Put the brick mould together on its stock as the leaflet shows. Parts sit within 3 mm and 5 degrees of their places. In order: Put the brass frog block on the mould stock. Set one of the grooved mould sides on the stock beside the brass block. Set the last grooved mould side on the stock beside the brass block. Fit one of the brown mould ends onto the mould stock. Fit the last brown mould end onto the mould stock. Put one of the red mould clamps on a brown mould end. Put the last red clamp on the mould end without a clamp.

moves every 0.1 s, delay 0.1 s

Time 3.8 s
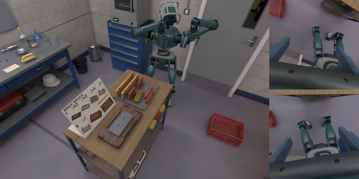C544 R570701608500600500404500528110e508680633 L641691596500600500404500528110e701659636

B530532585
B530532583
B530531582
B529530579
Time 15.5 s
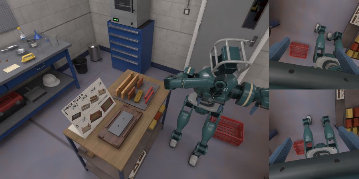C544 R617701404500600500412500548110e562680442 L684691377500600500412500548110e751659403

B556515422
B558515419
B559516417
B560516415
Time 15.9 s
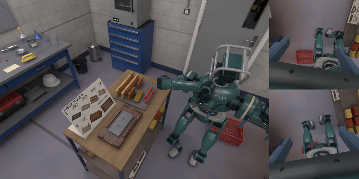C544 R595701393500600500425500566110e549680443 L654691352500600500425500566110e725659363

B561516415
B561516416
B560516417
B558516419
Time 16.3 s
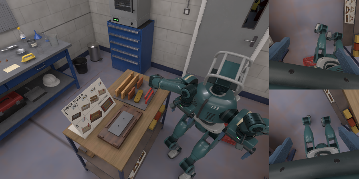C544 R569701388500600500444500583110e536680447 L615691333500600500444500583110e687659326

B555515422
B552515426
B549514431
B545513437
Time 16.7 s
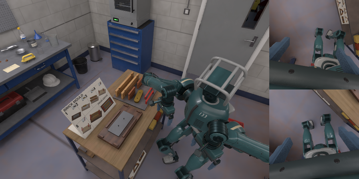C544 R543701388500600500465500594110e526680453 L577691325500600500464500593110e644659301

B540512443
B535510450
B530509458
B525508466
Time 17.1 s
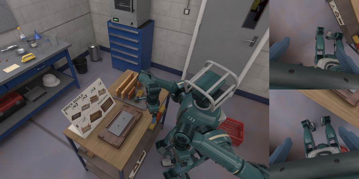C544 R525701393500600500481500598110e519680460 L547692324500600500481500598110e610659289

B518506475
B512504483
B505502491
hold
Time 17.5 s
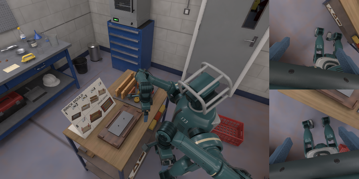C544 R517701396500600500489500599110e516680463 L533692326500600500489500599110e592659286

hold
hold
hold
R499508513500507500460e504496519
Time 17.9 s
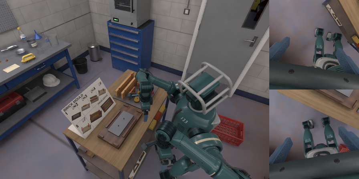C544 R517701396500600500490500599110e516680463 L533691326500600500489500599110e592659286

R499516528500514500460e510493539
R499524541500520500460e518490553
R499528547500523500461e525491558
R499529549500524500500e526497556
